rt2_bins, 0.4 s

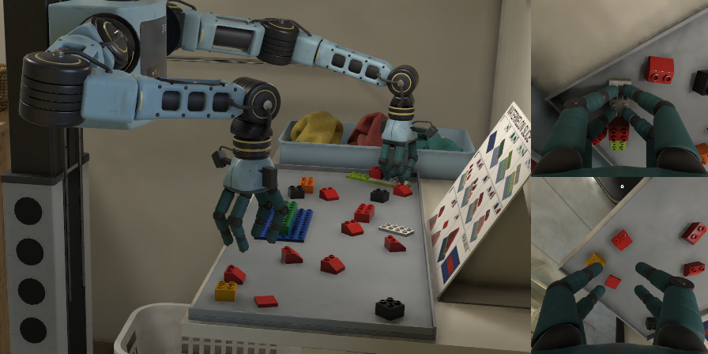R 360 -341 100, 0 0 -100, 64 77 1, 42, tips 18 -30 131, 19 29 131, -19 30 131, -19 -29 131. L 604 356 38, 1 0 -100, -48 -88 -1, 5, tips 19 12 131, 19 -9 131, -19 -12 131, -19 11 132. Base. Camera 552 -1675 559, -12 96 -26, 99 13 3

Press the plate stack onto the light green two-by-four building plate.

0 129 128 128 128 128 128 158 128 128 128 128 128 128 128 128 128 128 128 128 129 129 136 128 128 128 231 128 128 127 128 128 128 128 128 128 128 128 128 128 128 128
